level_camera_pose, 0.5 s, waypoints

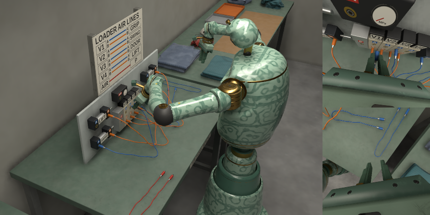R 265 1009 1986, -20 98 -7, -32 0 95, 26. L -125 1057 1540, -50 82 27, 46 -1 89, 11. Base. Camera 1234, 1 57 82, 100 -1 0
R566752746480598493468500595026 L469764635450582527546499589011 B500500500

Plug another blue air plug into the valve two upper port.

L469768638448581527545499589007
